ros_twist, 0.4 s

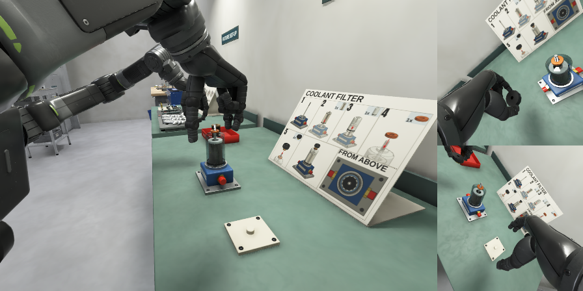R 540 -152 1089, 0 0 -100, 86 50 0, 83, tips 15 -3 125, 24 96 126, 6 96 125, -10 40 66, -21 39 60. L 579 231 1038, 0 0 -100, -100 0 0, 22, tips 15 -21 124, 15 -71 125, 6 -45 63, -10 -42 56, -22 -42 51. Camera 440 -517 1183, 27 91 -32, 96 -29 -3

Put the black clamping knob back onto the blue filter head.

right_twist: {linear: {x: 0.000, y: 0.000, z: 0.000}, angular: {x: 0.00, y: 0.00, z: 0.00}}
right_gripper: {position: 0.084}
right_thumb: {thumb_x: 0.000, thumb_y: 0.000, thumb_z: 0.000}
right_index: {index_x: 0.000, index_y: 0.000, index_z: 0.000}
right_middle: {middle_x: 0.000, middle_y: 0.000, middle_z: 0.000}
right_ring: {ring_x: 0.000, ring_y: 0.000, ring_z: 0.000}
right_little: {little_x: 0.000, little_y: 0.000, little_z: 0.000}
left_twist: {linear: {x: 0.014, y: -0.085, z: 0.087}, angular: {x: 0.00, y: 0.00, z: 0.00}}
left_gripper: {position: 0.007}
left_thumb: {thumb_x: 0.000, thumb_y: 0.000, thumb_z: 0.000}
left_index: {index_x: 0.000, index_y: 0.000, index_z: 0.000}
left_middle: {middle_x: 0.000, middle_y: 0.000, middle_z: 0.000}
left_ring: {ring_x: 0.000, ring_y: 0.000, ring_z: 0.000}
left_little: {little_x: 0.000, little_y: 0.000, little_z: 0.000}
